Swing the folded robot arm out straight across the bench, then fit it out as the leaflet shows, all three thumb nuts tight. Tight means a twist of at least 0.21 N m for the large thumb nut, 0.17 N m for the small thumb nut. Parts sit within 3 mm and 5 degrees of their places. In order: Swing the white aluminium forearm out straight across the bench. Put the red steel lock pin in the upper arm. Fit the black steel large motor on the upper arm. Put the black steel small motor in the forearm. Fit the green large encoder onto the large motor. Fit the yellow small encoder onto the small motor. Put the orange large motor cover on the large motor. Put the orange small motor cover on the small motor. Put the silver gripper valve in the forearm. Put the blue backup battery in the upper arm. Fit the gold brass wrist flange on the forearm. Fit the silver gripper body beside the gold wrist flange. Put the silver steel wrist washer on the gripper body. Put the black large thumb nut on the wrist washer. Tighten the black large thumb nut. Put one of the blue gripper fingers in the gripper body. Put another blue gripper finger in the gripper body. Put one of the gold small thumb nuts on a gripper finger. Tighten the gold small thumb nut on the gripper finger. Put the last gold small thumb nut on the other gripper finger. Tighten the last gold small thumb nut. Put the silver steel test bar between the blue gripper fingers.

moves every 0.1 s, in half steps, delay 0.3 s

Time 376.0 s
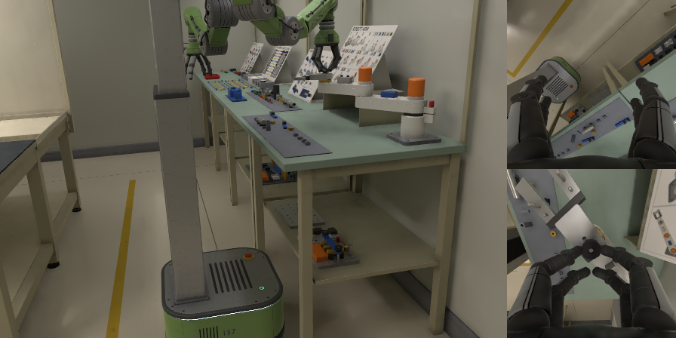C518 R567545701501600499598499521024t518480647i518520646m482507642r482492642e519507645 L427552773502600500551499586126t518574647i518426647m482426647r482574647e454515707

R509500502500434500500t500498500i500502500m500505501r500495501
R512498507500406500500t500497500i500503500m500504501r500496501
R511498509500390500500t500495500i500505500m500510501r500491501
R509496510500384500500i500504500m500511502r500491502
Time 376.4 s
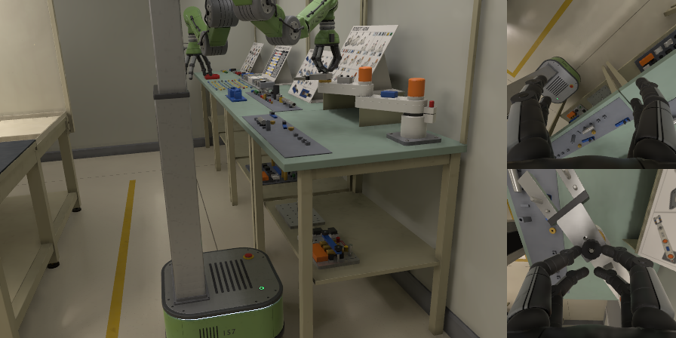C518 R568545701501600499592499538028t518478647i518522647m482512644r482487644e520505645 L427552773502600500551499586126t518574647i518426647m482426647r482574647e454515707

R506496513502384499500t500498500i500502500r500491502
R502496516502382499500m500506501
R498498515500384500500
R494498514499384498500r500498500
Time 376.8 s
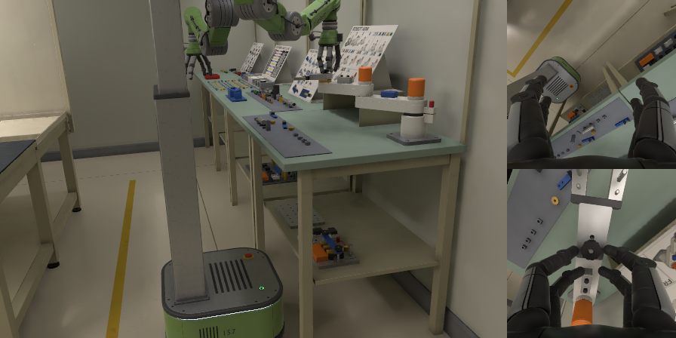C518 R570545705501600500537500593037t518473647i518527647m482522646r482478646e521501648 L427552773502600500551499586126t518574647i518426647m482426647r482574647e454515707

R489498513502384499500
R487498512502384499500
R484498509500384500500
R483498505500384500500
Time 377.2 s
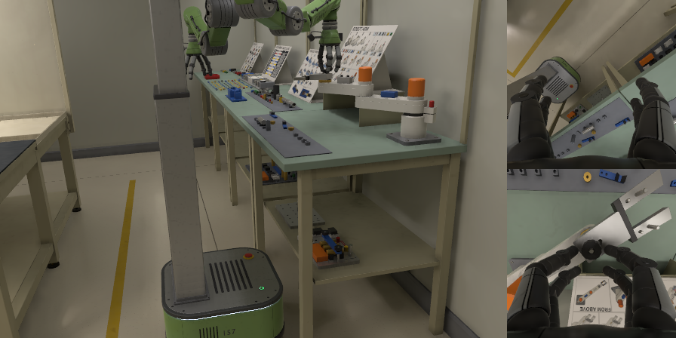C518 R569545710501600501454500589037t518473647i518527647m482526646r482474647e521498650 L427552773502600500551499586126t518574647i518426647m482426647r482574647e454515707

R482498501500384500500
R480500497500384500500
R482500495500384500500
R481498491500382500500
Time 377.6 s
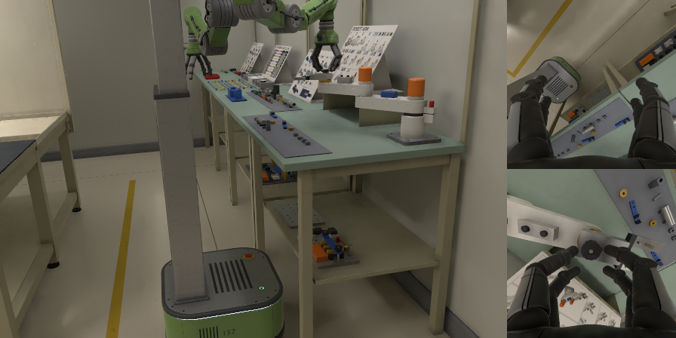C518 R565545713499600502403499523037t518473647i518527647m482526646r482473646e519496650 L427552773502600500551499586126t518574647i518426647m482426647r482574647e454515707

R484498488500382500500
R485498484500384500500
R489498482500384500500
R493498481500384500500
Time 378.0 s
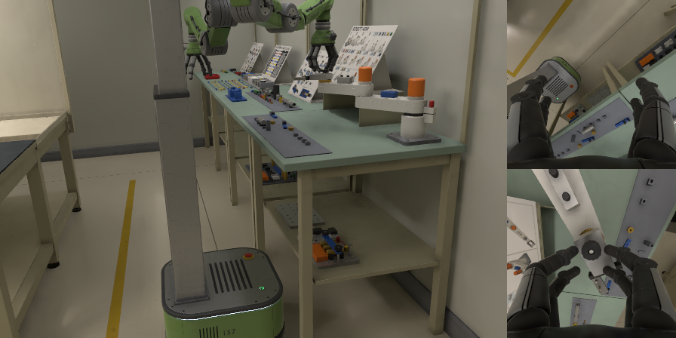C518 R560545711498600501419499441037t518473647i518527647m482526646r482473646e517496648 L427552773502600500551499586126t518574647i518426647m482426647r482574647e454515707

R496498480500384500500
R500498479500382500500
R503498480500384500500
R507500481500384500500
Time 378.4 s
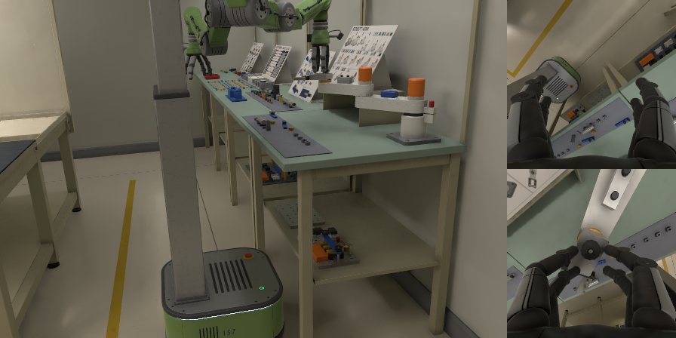C518 R558545706498600499492499400037t518473647i518527647m482526646r482473646e515495645 L427552773502600500551499586126t518574647i518426647m482426647r482574647e454515707

R508500485500396500500
R507498490500418500500
R506498492498448501500
R503498495500478500500
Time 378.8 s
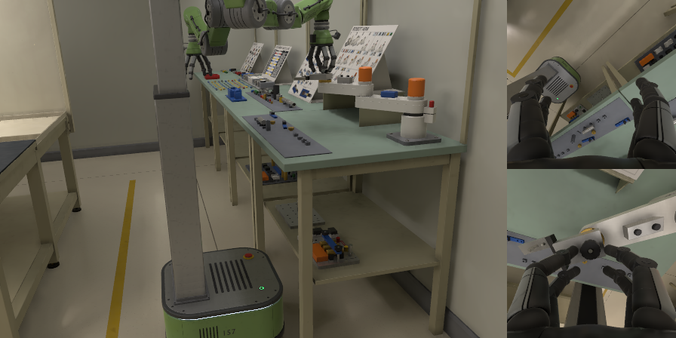C518 R561545702499600498569499428037t518473647i518527647m482526646r482473646e514492642 L427552773502600500551499586126t518574647i518426647m482426647r482574647e454515707

hold
R498498499500500500500
hold
hold
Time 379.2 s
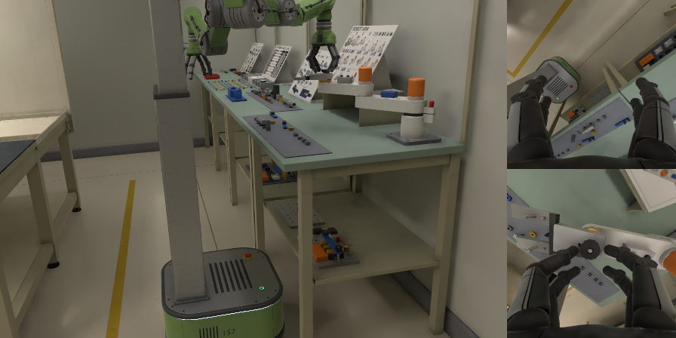C518 R563545701500600498588499453037t518473647i518527647m482526646r482473646e515491642 L427552773502600500551499586126t518574647i518426647m482426647r482574647e454515707

Rt500506500i500495500m500496501r500505500
hold
Rt500506500i500495500m500496500
Rt500501500i500494500m500494500r500505500
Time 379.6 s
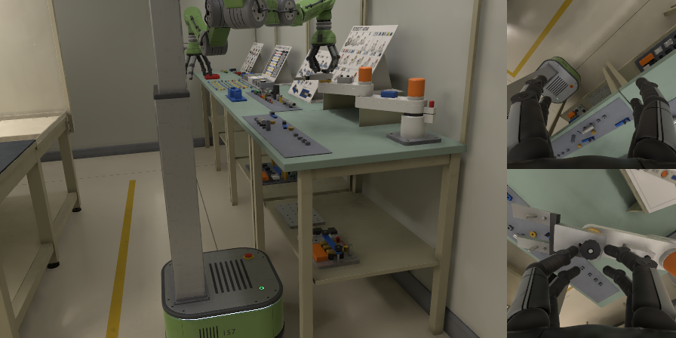C518 R562545701500600498588499453036t518474647i518526647m482526646r482474646e515491642 L427552773502600500551499586126t518574647i518426647m482426647r482574647e454515707

Rt500502499i500499499m500498499r500501500
Rt500511496i500487495m500487495r500512496
Rt500520492i500476490m500477490r500523490
Rt500525489i500468485m500471485r500529485
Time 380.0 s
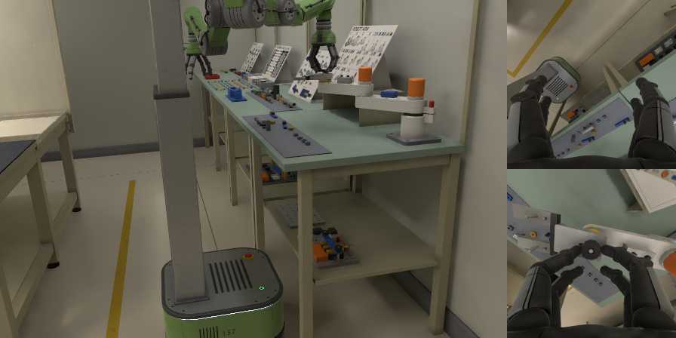C518 R562545701500600498588499453028t518478647i518521647m482520647r482480646e515491642 L427552773502600500551499586126t518574647i518426647m482426647r482574647e454515707

R499498496m500479489r500521489
Rt500523491i500470487m500486494r500514494
R497498497500510500500t500521492i500473489m500489496r500511496
R495498497500526500500t500520492i500474489m500490496r500510496
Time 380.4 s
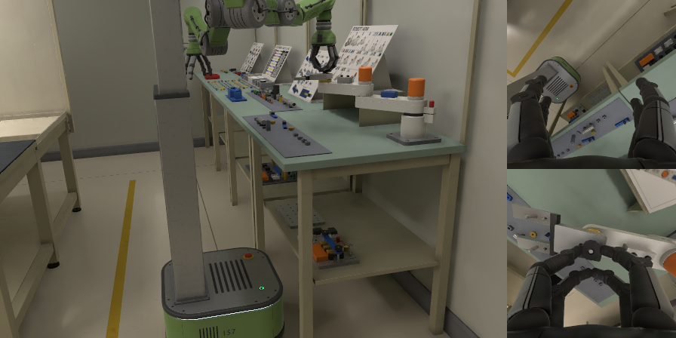C518 R562545701500600498588499453023t518480646i518520646m482505640r482494640e515491642 L427552773502600500551499586126t518574647i518426647m482426647r482574647e454515707

R494498502500548500500t500518493i500477491m500493497r500507497
R491498505500574500500t500515494i500481492m500496498r500504498
R490498509502596499500t500514495i500483494m500498499r500502499
R491498511501610498500t500512496i500485495m500499500r500501500
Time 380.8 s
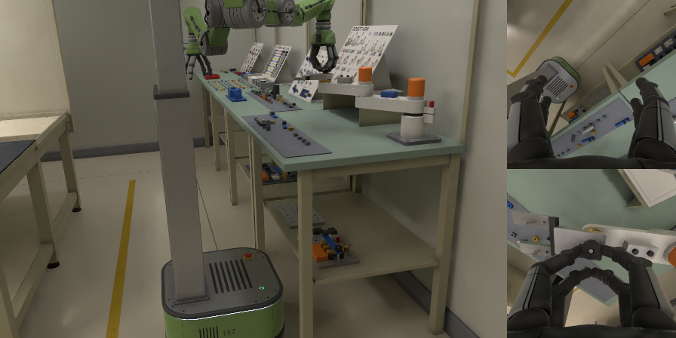C518 R561545701499600498578499438023t518480647i518520646m482505641r482494642e515491642 L427552773502600500551499586126t518574647i518426647m482426647r482574647e454515707

R494498514500616500500i500486495m500501500r500500501e500500515 Le499502502
R498500515500618500500t501512496r500499500
R502498514500620500500t501511496i500487496m500501500r500499500
R506498513500622500500t501510497i500488496m500501501
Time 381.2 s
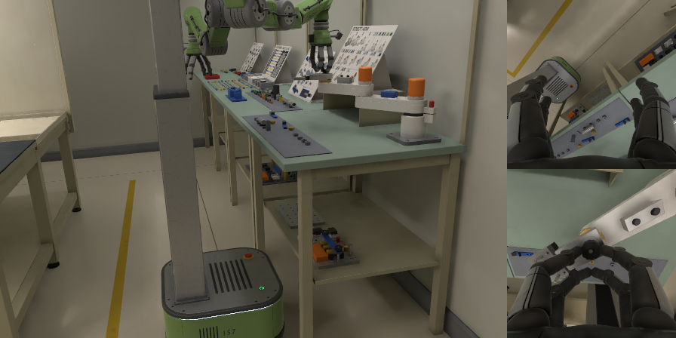C518 R559545705498600499513499401024t518480647i518520646m482506642r482492643e515494644 L427552773502600500551499586126t518574647i518426647m482426647r482574647e454516707

R510500512500620500500r500499501
R511500509500620500500i500487496
R514498504500620500500
R515498502499620498500
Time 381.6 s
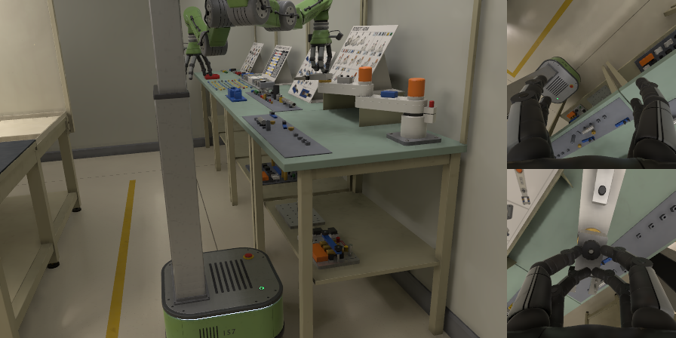C518 R559545710498600500432499427024t518480647i518520646m482508643r482492643e517495648 L427552774502600500551499586126t518574647i518426647m482426647r482574647e454516707

R516500498499620498500t500509497i500489497m500501500r500499500
R517500493502620499500m500502500r500498500
R516498489502620499500t500508498i500490497m500503501r500497501
R515498487500620500500t500507498
